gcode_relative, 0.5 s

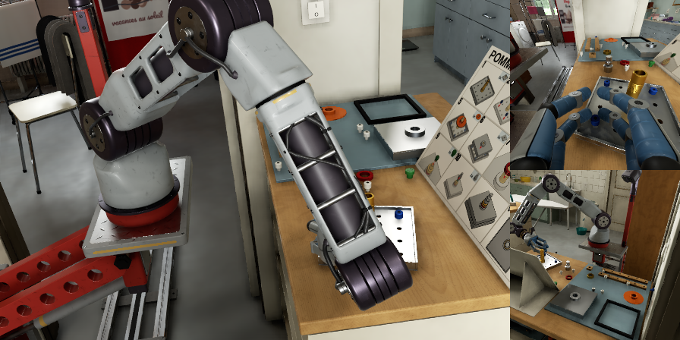R 661 -229 63, 0 93 -37, 100 1 0, 8, tips 18 -13 146, 18 11 147, -18 12 147, -18 -13 146. Base. Camera 519 -952 600, 2 87 -48, 99 -8 -11

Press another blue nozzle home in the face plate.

G91 G1 X0.0 Y0.0 Z-6.2 A0.0 B0.0 C0.0 S0.0
M100 (thumb) 0.0 6.2 0.0
M100 (index) 0.0 -3.4 0.1
M100 (middle) 0.0 -5.6 0.1
M100 (ring) 0.0 6.8 0.1
